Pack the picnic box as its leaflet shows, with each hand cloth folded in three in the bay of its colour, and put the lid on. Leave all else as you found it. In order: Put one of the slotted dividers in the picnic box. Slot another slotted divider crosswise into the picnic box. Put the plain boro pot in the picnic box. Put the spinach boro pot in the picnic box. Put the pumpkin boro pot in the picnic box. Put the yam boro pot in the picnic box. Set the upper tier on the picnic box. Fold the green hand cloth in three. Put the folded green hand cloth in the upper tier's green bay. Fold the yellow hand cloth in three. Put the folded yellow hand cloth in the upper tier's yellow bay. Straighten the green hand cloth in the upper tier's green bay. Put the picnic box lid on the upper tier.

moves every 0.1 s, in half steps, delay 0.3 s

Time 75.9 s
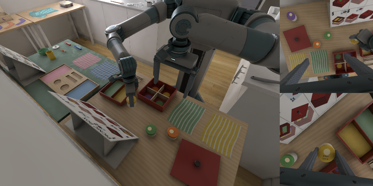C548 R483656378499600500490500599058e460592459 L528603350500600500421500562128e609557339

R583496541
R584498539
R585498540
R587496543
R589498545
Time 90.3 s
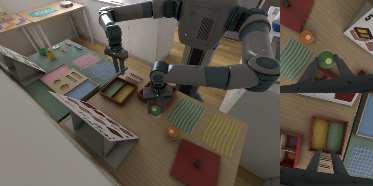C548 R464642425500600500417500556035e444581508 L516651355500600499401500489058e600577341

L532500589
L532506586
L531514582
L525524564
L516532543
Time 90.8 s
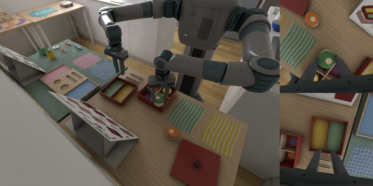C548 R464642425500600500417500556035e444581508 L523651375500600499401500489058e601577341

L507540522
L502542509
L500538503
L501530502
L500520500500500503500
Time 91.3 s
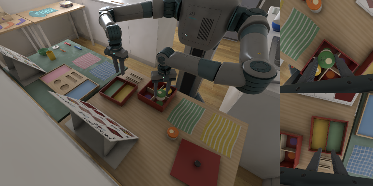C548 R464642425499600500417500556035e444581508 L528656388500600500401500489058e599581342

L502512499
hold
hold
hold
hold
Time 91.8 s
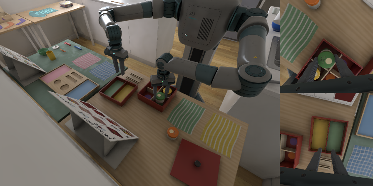C548 R464642425499600500417500556035e444581508 L527663388499600500401499489058e598586343

L503502500
L502506499
L502510499
L502510499
L503510500
L503510500
L502510499
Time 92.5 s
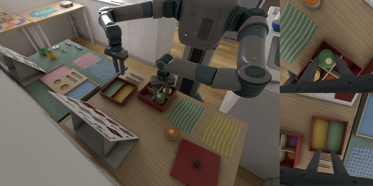C548 R464642425499600500417500556035e444581508 L527665388499600500401499489058e599587343

L500508497e496500501
Re499496498 L502508499
L503508500
L504508502
L504508502
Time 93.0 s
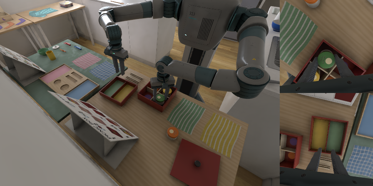C548 R464642425499600500417500556035e444581508 L527667388499600500401499489058e599588343

L501510502
L501510502
L501510502
L501508502
L503508500
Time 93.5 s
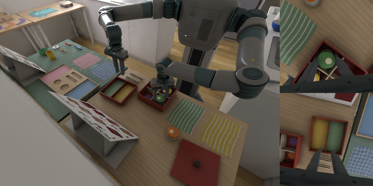C548 R464642425499600500417500556035e444580508 L527670388499600500401499489058e598589343

L503510500
L503508500
L503498500
hold
hold
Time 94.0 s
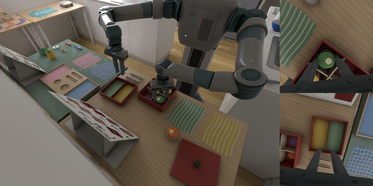C548 R464642425499600500417500556035e444580508 L527672388499600500401499489058e598590343

hold
hold
hold
L503498500500500500515
L503498500500500500509
hold
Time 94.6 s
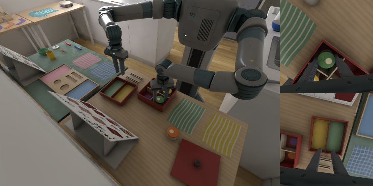C548 R464642425499600500417500556035e444580508 L527672388499600500401499489058e598590343

hold
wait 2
L501490502
L501480502
L501464502
L503450500500500500504
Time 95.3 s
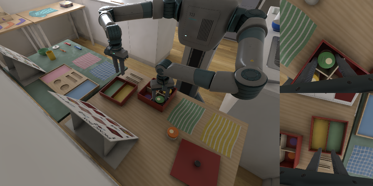C548 R464642425499600500417500556035e444580508 L527672388499600500401499489067e598590343

L505440491
L507438477
L511448456
L515460435
L520478418
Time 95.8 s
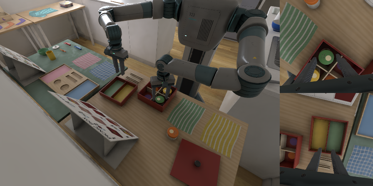C548 R464642425499600500417500556035e444580508 L527664388499600500401499489071e599585343

L522488409500500500505
L527496405
L529496401500500500507
L528496399
L526496401500500500503
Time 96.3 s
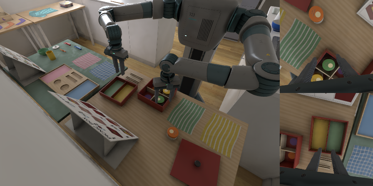C548 R464642425499600500417500556035e444580508 L530656373499600500401499489071e607580338

L525500402
L523504403
L523508403497500500500
L522512411
L518522432
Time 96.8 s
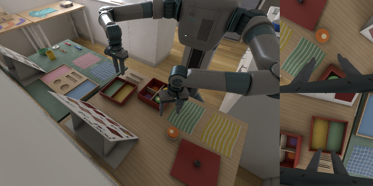C548 R464642425499600500417500556035e444580508 L535656351500600501401500489081e619580335

L512534457498500501505
L504544479
L501548492498500501497
L500546497
L500542497
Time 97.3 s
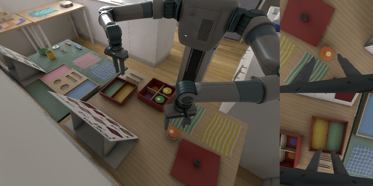C548 R464642425499600500417499556035e444580508 L539660334500600500401500489087e624582334

L502536499500500500500
L503530500
L501520502
L502512503
Le493498501
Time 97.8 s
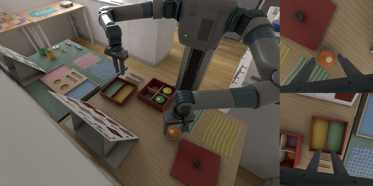C548 R464642425499600500417499556035e444580508 L539670332500600500401500489084e623587334

hold
hold
hold
hold
L502498499500500500496
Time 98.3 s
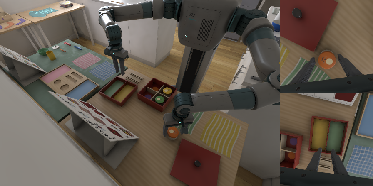C548 R464642425499600500417499556035e444580508 L539673332500600500401500489084e622588335

hold
L501498502500500500496
L501498502
L501498502500500500496
hold
L503498500500500500496
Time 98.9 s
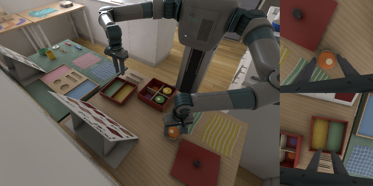C548 R464642425499600500417499556035e444580508 L539673332500600500401500489076e622588335

hold
L503498500498500501496
hold
L501498502500500500496
hold
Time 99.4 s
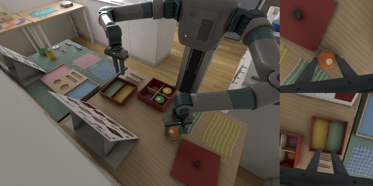C548 R464642425499600500417499556035e444580508 L539673332500600500401500489068e622588335

L501498502500500500496
hold
L503498500500500500496
hold
L503498500500500500496
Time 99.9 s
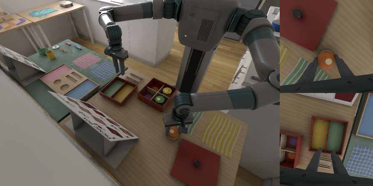C548 R464642425499600500417499556035e444580508 L539673332500600500401500489058e622588335

hold
hold
L501490502
L500480500
L500460500
L502446499
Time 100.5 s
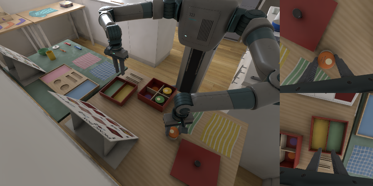C548 R464642425499600500417499556035e444580508 L539673332500600500401500489058e622588335

L503432500
L505428503
L503426513
L498432527
L492448552
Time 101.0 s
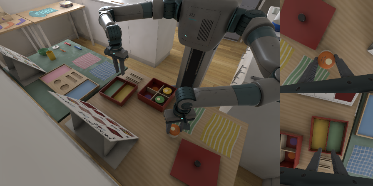C548 R464642425499600500417499556035e444580508 L539663332500600499401500489058e623583334

L487466574
L484484589
L483496595
L486500595
L489498595
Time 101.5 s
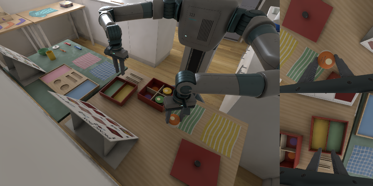C548 R464642425499600500417499556035e444580508 L537651342500600499401500489058e622577334

L490496594
L489498595
L489500595
L486502595e448502518
L486500592
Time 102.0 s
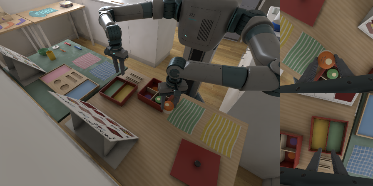C548 R464642425499600500417499556035e444580508 L534651363500600499401500489058e615577336

L485498594
L482496593
L480494594
L483494595
L484496596
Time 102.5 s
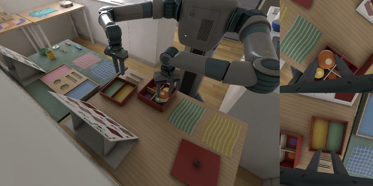C548 R464642425499600500417499556035e444580508 L530652383500600499401500489058e604577340

L489498595
L487502594
L487506594
L485510588
L489520567
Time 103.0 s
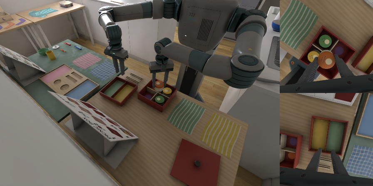C548 R464642425499600500417500556035e444580508 L526651405500600499401500489058e589578347

L492532542501500502500
L498540520
L501540507
L501538502
L503532500
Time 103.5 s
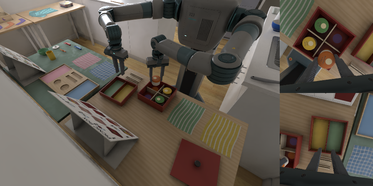C548 R464642426499600500417500556035e444580508 L523656420500600499401500489058e578581355

L503522500
L504512502
hold
hold
hold
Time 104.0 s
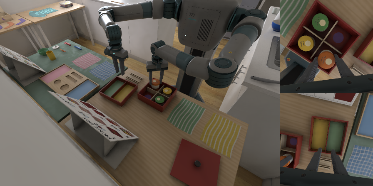C548 R464642425499600500417500556035e444580508 L523663420500600500401500489058e578587356

hold
L501502502
L502504503
L504506502
L506508501
L504508499
L504510499
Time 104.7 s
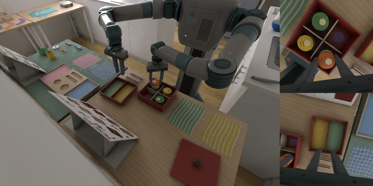C548 R464642425499600500417500556035e444580508 L523665421500600500401500489058e577588356

L503510500
L503510500
L503508500
L503508500
L503510500
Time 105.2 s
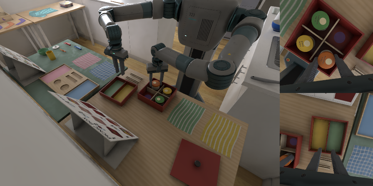C548 R464642425499600500417500556035e444580508 L523667421500600500401500489058e578589356

L503510500
L503510500
L503510500
L503510500
L503510500
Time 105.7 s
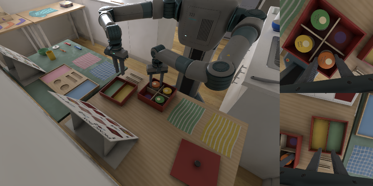C548 R464642425499600500417500556035e444580508 L523670421500600500401500489058e578591357

L503508500
L503508500
L503498500
hold
hold
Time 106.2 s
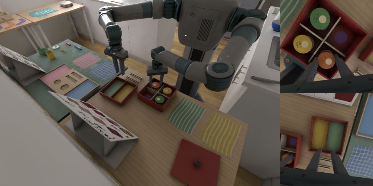C548 R464642425499600500417500556035e444580508 L523672421500600500401500489058e578592357

hold
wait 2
L503498500500500500514
L503498500500500500509
hold
hold
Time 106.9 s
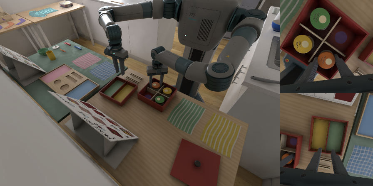C548 R464642425499600500417500556035e444580508 L523672421500600500401500489061e578592357

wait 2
L501490502
L501480502
L501462502
L502446499500500500505
L504434489
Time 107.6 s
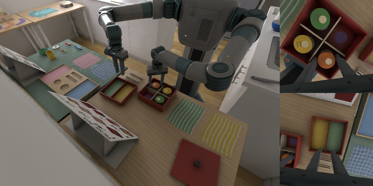C548 R464642425499600500417500556035e444580508 L523671421500600500401500489067e578592357

L509432475
L514440453
L518452432
L520470408
L518484394500500500504
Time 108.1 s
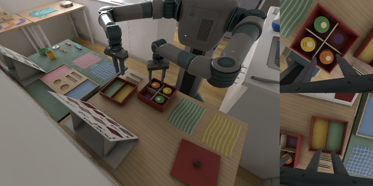C548 R464642425500600500417500556035e444580508 L524659418500600500401500489072e579585355

L519494386
L524500385
L528502384
L531504384
L528502384
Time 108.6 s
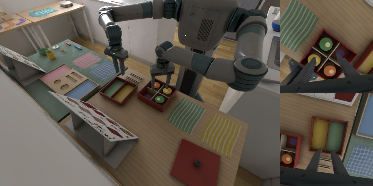C548 R464642425499600500417500556035e444580508 L527654397500600500401500489076e592580345

L527502385498500501504
L524498385
L524496385
L525494386
L526496388
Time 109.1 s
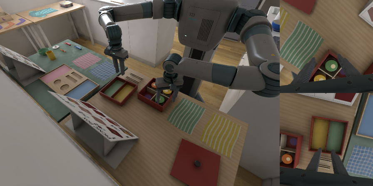C548 R464642425499600500417500556035e444580508 L533655371500600500401500489080e609580337

L526500391
L525504389499500498505
L525504386
L525500383e520496497
L525498383498500501500
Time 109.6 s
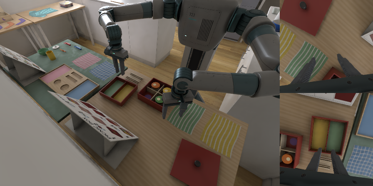C548 R464642425499600500417500556035e444580508 L538654345499600500401499489081e622579334

L524500385
L523502387
L522502389
L520500390
L520498390497500500505
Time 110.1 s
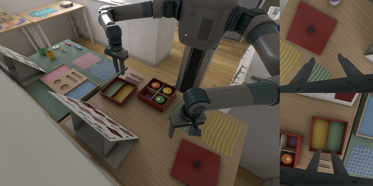C548 R464642425499600500417499556035e444579508 L543655319500600501401500489085e627579333

L520498396
L520498403
L517500418
L514500433
L511500456
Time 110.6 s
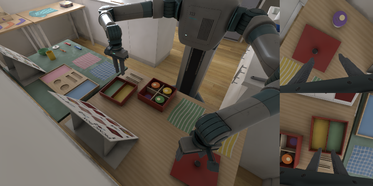C548 R464642425499600500417499556035e444579508 L547656295500600501401500489090e623579334

L507498474498500501503
L504496489
L502496496498500501496
hold
L501498502497500500497
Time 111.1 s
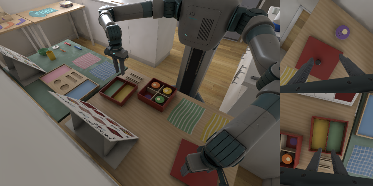C548 R464642425499600500417499556035e444579508 L550656283500600500401500489093e617580335

hold
hold
hold
B503500500
B511500500
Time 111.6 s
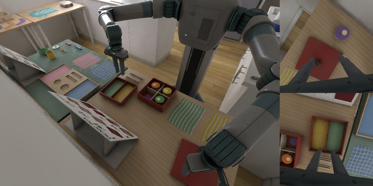C548 R464642425499600500417499556035e444579508 L549656282500600499401500489088e617580335

B523500500
B534500500
B541500500
B543500501
B541500501
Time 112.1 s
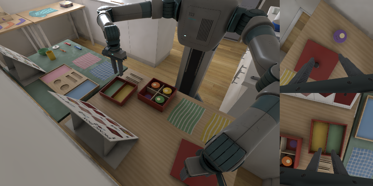C548 R460641421499600500417499556035e441579504 L546655278499600499401499489088e614580332

B536500500
B527500500
B516500500
hold
hold
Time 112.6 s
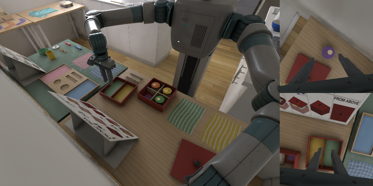C548 R447642403500600500417499556035e428579487 L532656260500600499401500489088e601580315

L504494505
hold
hold
hold
hold
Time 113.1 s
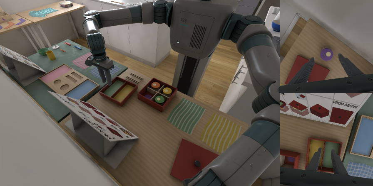C548 R446641402499600500417499556035e425579484 L531655259499600499401499489088e599580311

hold
L504502505500500500503
L504512505500500500497
L504526505
L505536506
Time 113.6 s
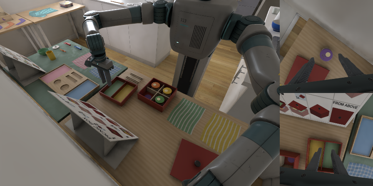C548 R445642402499600500417499556035e425579484 L531656259500600499401500489090e598580312

L507544505
L505546506
L504546505
L501544507501500502503
L501538504
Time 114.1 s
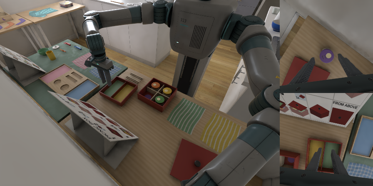C548 R445642401499600500417499556035e425579484 L532663259500600499401500489085e599583312

L500528503500500500496
L501520502
L501512502
L503506500
hold
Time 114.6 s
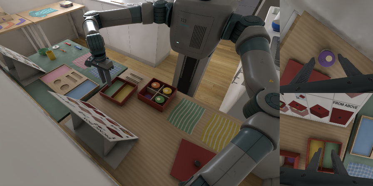C548 R445642401499600500417499556035e425579484 L531672260500600500401500489084e597588313

hold
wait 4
L501498504
hold
hold
hold
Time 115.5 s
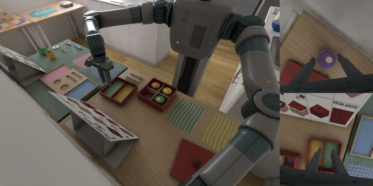C548 R445642401499600500417499556035e425579484 L531673260500600500401500489084e596589313

L502496503500500500496
hold
L502496503500500500496
L503498500500500500496
L503498500500500500496
L501498502500500500496
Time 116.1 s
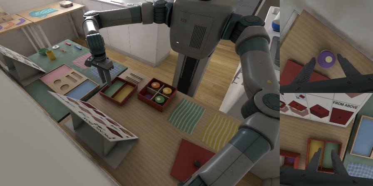C548 R445642401499600500417499556035e425579484 L531673260500600500401500489079e596589313

L502498503500500500496
L502498503500500500496
L502498503500500500496
L502498503498500501496
L502498503498500501496
